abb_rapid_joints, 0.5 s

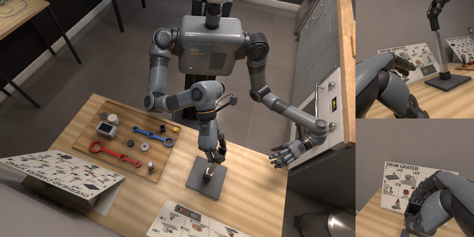R joints 54 14 -30 110 18 -99 86, 604 46 358, 20 54 -82, 95 -33 2, 24, tips 17 25 124, 25 65 124, 6 65 124, -14 43 57. L joints 7 19 39 95 93 -96 -43, 494 354 109, 15 -73 -67, -68 41 -61, 96, tips 17 13 122, 29 -106 123, 6 -107 125, -18 -107 121. Torso joints 649. Base. Camera 842 -93 976, -51 -3 -86, -8 100 1
T_ROB_R: MoveAbsJ [53.6,13.7,-29.7,110.1,18.5,-99.2,85.6], vmax, fine, tool0;
T_ROB_R: g_MoveTo 24.1;
T_ROB_R: Set_thumb [16.8,24.7,123.5];
T_ROB_R: Set_index [25.2,65.1,124.5];
T_ROB_R: Set_middle [5.6,65.4,124.3];
T_ROB_R: Set_ring [-13.6,42.9,56.7];
T_ROB_L: MoveAbsJ [6.7,18.9,38.7,94.5,93.3,-96.2,-43.3], vmax, fine, tool0;
T_ROB_L: g_MoveTo 96.0;
T_ROB_L: Set_thumb [16.9,12.7,121.9];
T_ROB_L: Set_index [29.1,-106.0,123.5];
T_ROB_L: Set_middle [5.6,-106.9,124.6];
T_ROB_L: Set_ring [-18.0,-107.0,121.0];
Set_torso [648.6];
Set_base [0.0,0.0,0.0];

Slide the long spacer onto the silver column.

T_ROB_R: MoveAbsJ [51.2,13.8,-31.0,110.7,17.2,-97.9,85.9], vmax, fine, tool0;
T_ROB_R: g_MoveTo 9.1;
T_ROB_R: Set_thumb [19.5,52.4,114.5];
T_ROB_R: Set_index [24.2,51.4,120.3];
T_ROB_R: Set_middle [5.6,52.1,119.2];
T_ROB_R: Set_ring [-13.4,42.5,56.7];
Set_base [-0.1,0.0,0.0];
